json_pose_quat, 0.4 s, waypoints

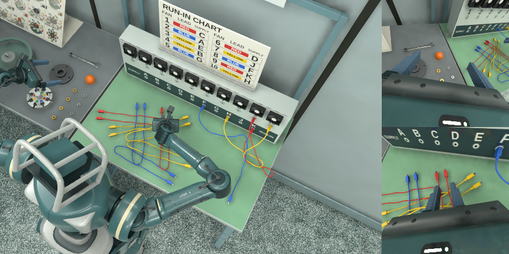R 514 -90 91, 63 30 -71, 43 -90 0, 24. L 415 413 210, 75 -39 -53, -46 -89 0, 110. Base. Camera -130 -476 1593, 39 16 -90, 47 -88 4
{"right": {"position": [0.514, -0.090, 0.091], "rotation": [0.084, -0.902, -0.204, -0.370], "gripper": 0.024}, "left": {"position": [0.415, 0.413, 0.210], "rotation": [0.114, 0.851, -0.205, 0.470], "gripper": 0.110}, "base": [0.000, 0.000, 0.000]}

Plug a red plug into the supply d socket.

{"right": {"position": [0.521, -0.088, 0.068], "rotation": [0.081, -0.903, -0.199, -0.372]}, "left": {"position": [0.416, 0.413, 0.210]}}
